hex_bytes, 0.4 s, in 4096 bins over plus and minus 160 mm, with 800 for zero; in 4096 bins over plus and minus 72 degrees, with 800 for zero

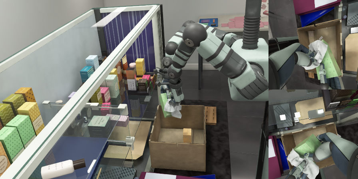R 94 754 1285, 7 64 -76, -29 74 60, 38, tips 13 15 104, 18 66 105, 4 66 105, -10 65 102. L 117 742 1242, -29 70 66, -46 -70 55, 0, tips 8 -38 103, 18 -39 105, 3 -45 108, -10 -38 102. Base. Camera 1093, -5 46 88, 99 11 0

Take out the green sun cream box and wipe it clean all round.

800800800800800800B438008008008008008008008008008008008008128038778017F07F3FFF800800800800800800800800800800800800800800800
